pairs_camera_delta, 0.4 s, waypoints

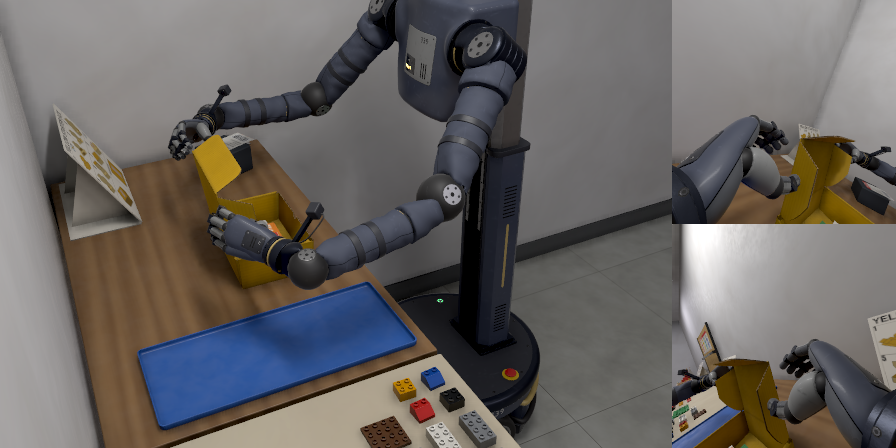R -322 -176 1716, 41 67 -63, -75 -15 -64, 48, tips 15 15 124, 21 78 125, 4 78 125, -12 79 122, -28 80 109. L -195 -12 1432, -30 -24 92, 88 30 36, 48, tips 15 -16 124, 21 -78 125, 4 -78 125, -12 -79 122, -28 -81 109. Base. Camera 1733, -5 -85 -52

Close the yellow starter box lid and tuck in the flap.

R: position x=-3 y=+3 z=+1 rotation rx=+0.1 ry=+0.1 rz=+0.0 grip=+1 thumb thumb_x=+0 thumb_y=-1 thumb_z=+0 middle middle_x=+0 middle_y=+0 middle_z=+0 ring ring_x=+0 ring_y=+0 ring_z=+0 little little_x=+0 little_y=+0 little_z=+0 | L: position x=-2 y=+1 z=+0 grip=-1 thumb thumb_x=+0 thumb_y=+0 thumb_z=+0 index index_x=+0 index_y=+0 index_z=+0 middle middle_x=+0 middle_y=+0 middle_z=+0 ring ring_x=+0 ring_y=+0 ring_z=+0 little little_x=+0 little_y=+0 little_z=+0 | base forward=+0 left=+0 turn_left=+0.0
